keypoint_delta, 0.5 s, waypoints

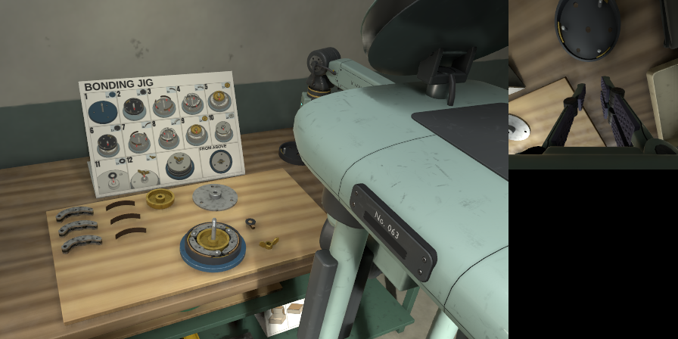R 217 627 1197, 0 100 -1, 100 0 3, 26. Base. Camera 726, 4 52 85, 100 -8 0

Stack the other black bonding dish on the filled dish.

R540534586506499502497499501 B500500500
